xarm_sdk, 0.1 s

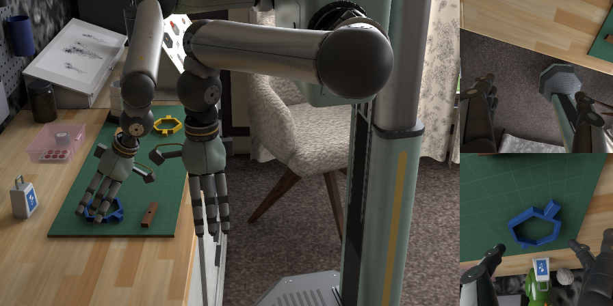R 600 16 56, 45 -14 -88, 32 95 2, 105, tips 0 -62 145, 23 102 129, 0 61 147, -23 101 131. L 379 341 215, 0 0 -100, 0 -100 0, 126, tips 0 76 145, 23 -74 147, 0 -74 147, -23 -74 147. Base. Camera 470 1270 841, -13 -86 -49, -99 17 -3
right.set_servo_cartesian([599.6, 16.1, 56.0, 178.9, 28.2, 160.7])
right.set_gripper_position(710)
right.move_thumb(0.0, -62.2, 145.2)
right.move_index(23.0, 102.3, 129.3)
right.move_middle(0.0, 60.8, 146.8)
right.move_ring(-23.0, 101.1, 130.5)
left.set_servo_cartesian([378.7, 341.1, 215.0, 180.0, 0.2, 0.0])
left.set_gripper_position(850)
left.move_thumb(0.0, 75.7, 144.9)
left.move_index(23.0, -74.1, 146.5)
left.move_middle(0.0, -74.1, 146.5)
left.move_ring(-23.0, -74.1, 146.5)
base.move(0.0, 0.0, 0.0)

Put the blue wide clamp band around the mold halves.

right.set_servo_cartesian([599.9, 15.9, 51.1, 178.8, 28.3, 160.8])
right.set_gripper_position(714)
right.move_thumb(0.0, -62.6, 145.1)
right.move_index(23.0, 102.0, 129.5)
right.move_middle(0.0, 60.8, 146.7)
right.move_ring(-23.0, 102.9, 128.8)
left.set_servo_cartesian([378.8, 341.5, 214.8, 180.0, 0.1, 0.0])
